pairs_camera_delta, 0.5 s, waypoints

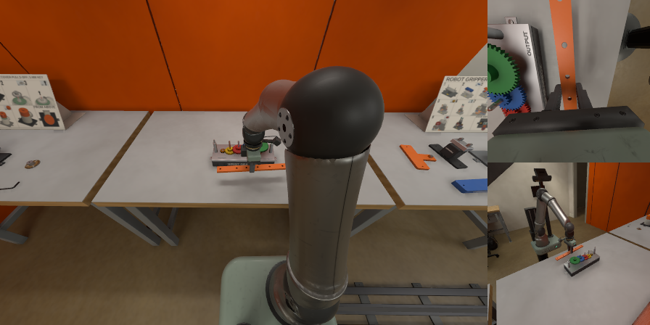R 33 18 694, 0 66 75, 7 75 -66, 28. Camera 615, 0 -66 -75

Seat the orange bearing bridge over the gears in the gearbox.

position x=-25 y=-114 z=+7 rotation rx=+0.3 ry=+2.1 rz=+2.3 grip=-27
